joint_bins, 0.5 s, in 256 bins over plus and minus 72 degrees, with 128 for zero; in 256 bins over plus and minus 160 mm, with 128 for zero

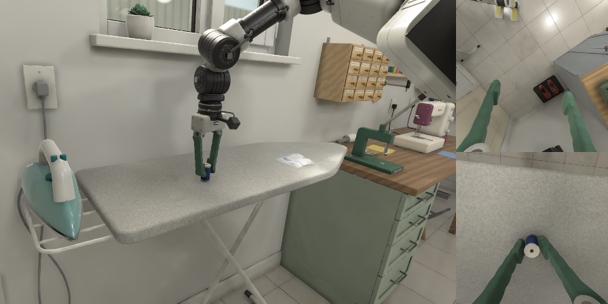R joints -27 128 21 99 -48 15 159, 517 -534 913, 0 0 -100, 50 87 0, 25. L joints -5 137 38 110 -71 33 144, 507 401 1149, 0 0 -100, 0 100 0, 124. Torso joints 453. Camera 405 237 1222, 7 -95 -31, -99 -10 9

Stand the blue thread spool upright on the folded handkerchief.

136 126 126 131 123 130 127 0 128 128 128 128 128 128 128 255 128
